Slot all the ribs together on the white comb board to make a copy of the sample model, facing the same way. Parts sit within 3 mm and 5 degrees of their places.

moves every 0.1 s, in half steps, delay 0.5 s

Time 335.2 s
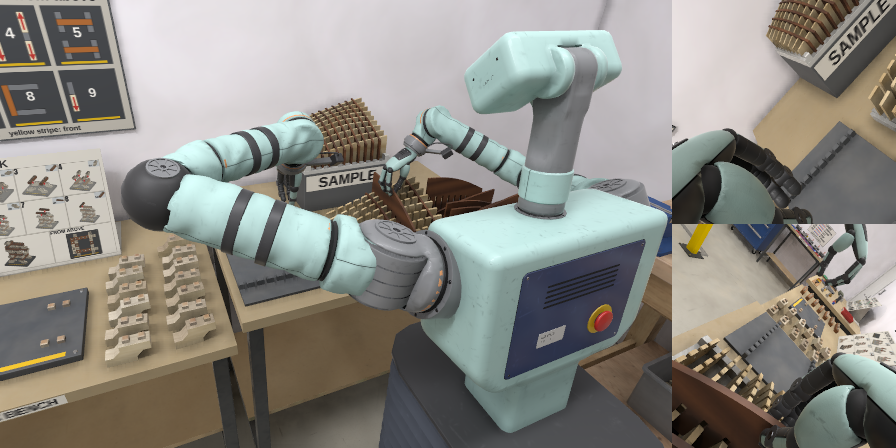C531 R540621501494600498409493459002t512532605i518546606m503546605e626603489 L477606456500600501540501408012t513473605i518449605m503448605e446560371

hold
R503496498
R503494498
R503492501
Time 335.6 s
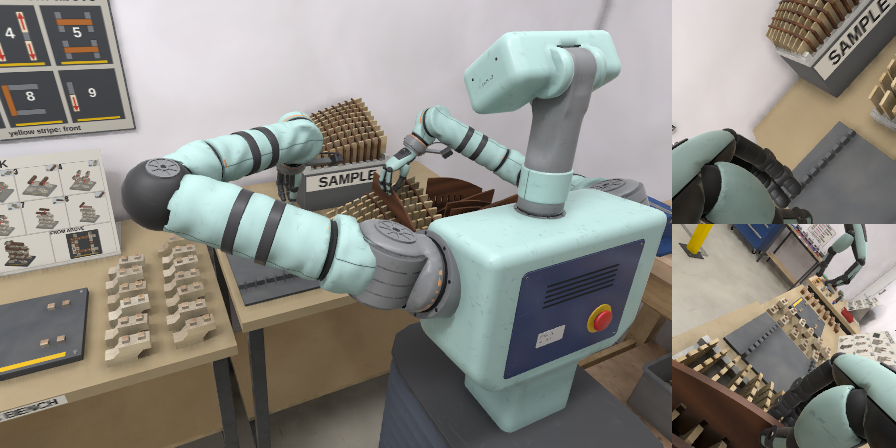C531 R540621502494600497409493459002t512532605i518546606m503547605e626603489 L477606457500600501540501408012t513473605i518449605m503448605e446560372

R503494501501502497500
hold
R503494498
hold
hold
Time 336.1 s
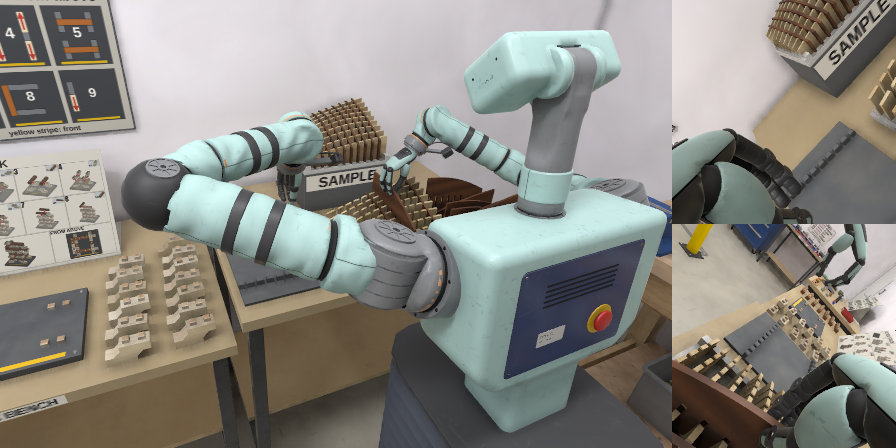C531 R540621502494600497409493459002t512532605i518546606m503547605e626603489 L477606457500600501540501408012t513473605i518449605m503448605e446560371

hold
R501498497
hold
R502498499
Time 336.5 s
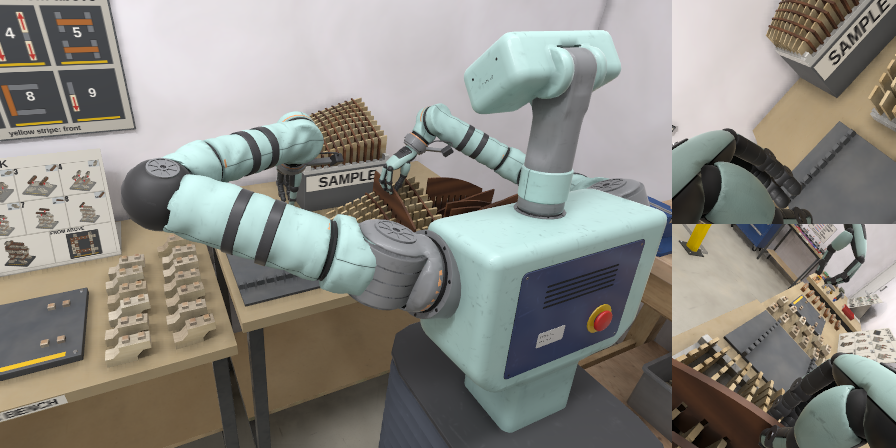C531 R541620502495600498409495460002t512532605i518546606m503547605e626602489 L477606457500600501540501408012t513473605i518449605m503448605e446560371

R502498499
R502500499
R503502498
R503502498
R502502499
R502504499499502498500
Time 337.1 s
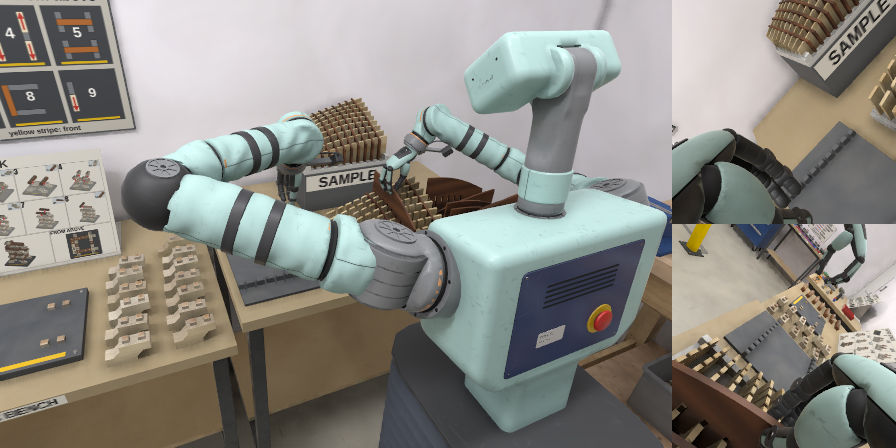C531 R541620502495600498409495460002t512532605i518546606m503547605e626602489 L477606457500600501540501408012t513473605i518449605m503448605e446560371

R502498499500500500500
hold
hold
Ri499493497m500497500
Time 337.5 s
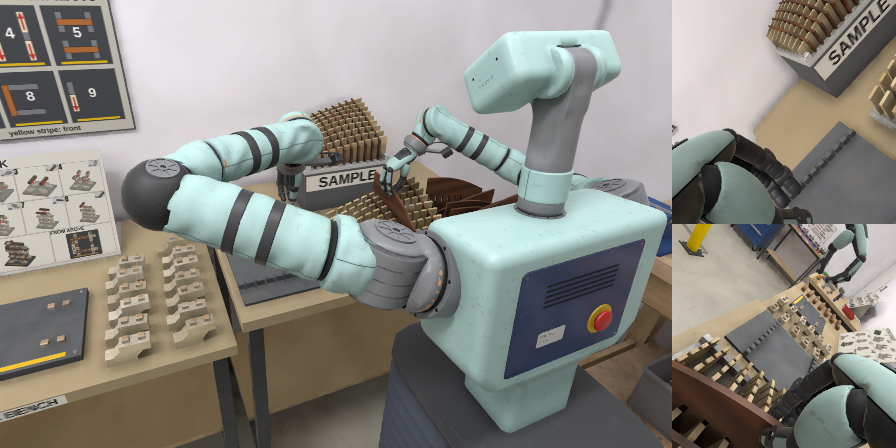C531 R541621502495600498409495460002t512532605i518546606m503547605e626602489 L477606457500600501540501408012t513473605i518449605m503448605e446560371

hold
hold
hold
R503496501
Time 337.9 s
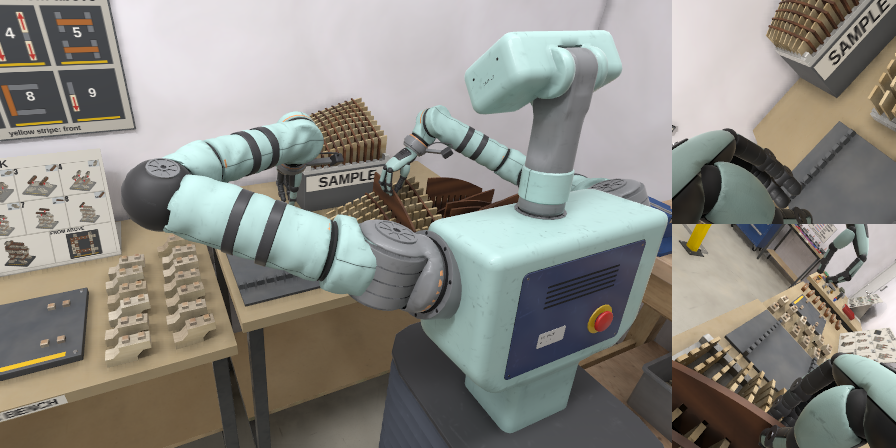C531 R541621502495600498409495460002t512532605i518546606m503546605e626603489 L477606457500600501540501408012t513473605i518449605m503448605e446560372

hold
R502494499499502498500
hold
R502494499497500499500
R502494496
R502496496
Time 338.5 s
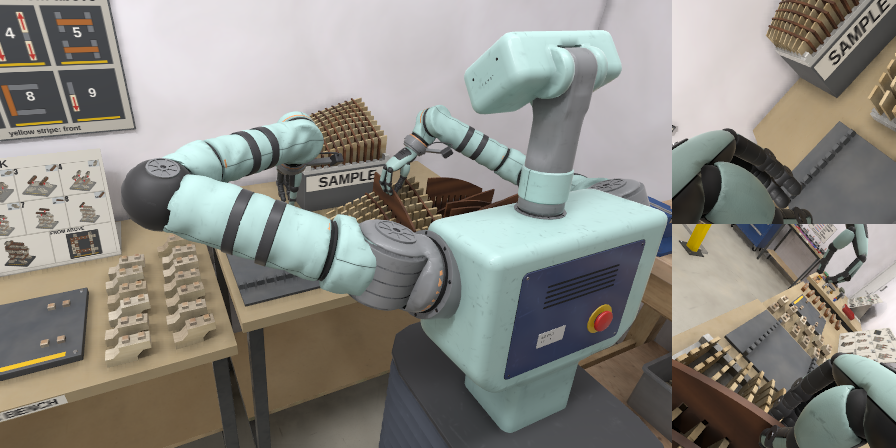C531 R541621502495600498409495460002t512532605i517546605m503547606e626602489 L477606457500600501540501408012t513473605i518449605m503448605e446560371

hold
R501498497
R501500497
R503500498
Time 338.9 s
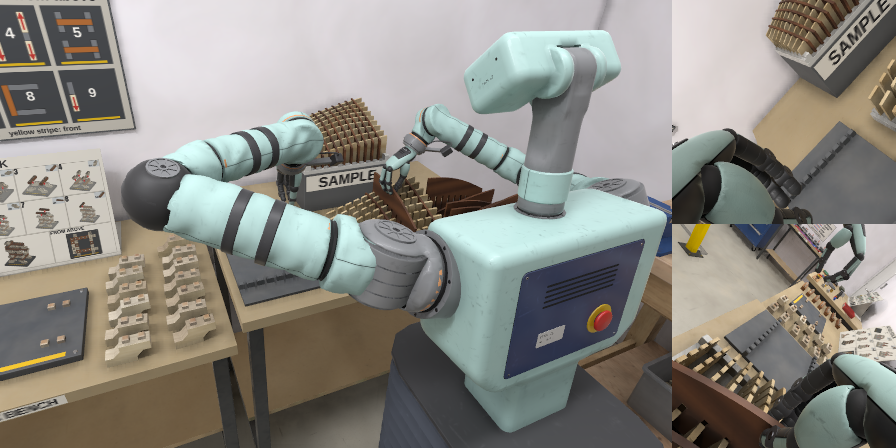C531 R541621502496600496408495461002t512532605i517546605m503547607e626602489 L477606457500600501540501408012t513473605i518449605m503448605e446560371

R503500498
R502500499m501496498
R502502499
R502504499
R502504499
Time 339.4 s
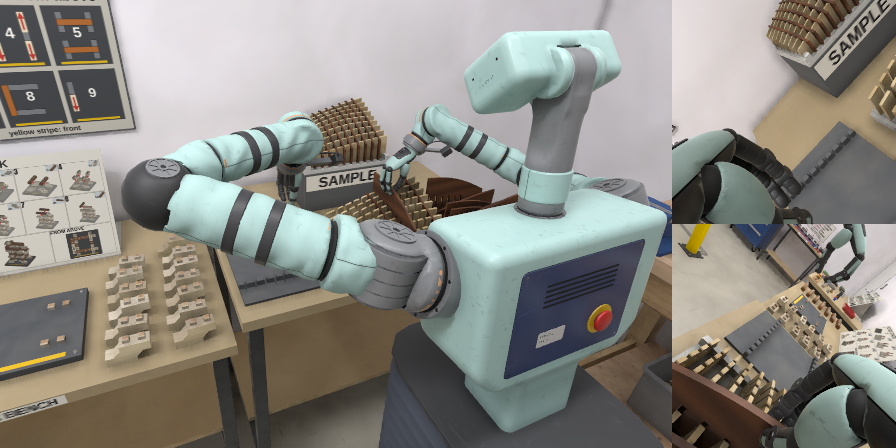C531 R541621502496600496408495461002t512532605i517546605m503547607e626602489 L477606457500600501540501408012t513473605i518449605m503448605e446560371

R502502499
hold
hold
hold
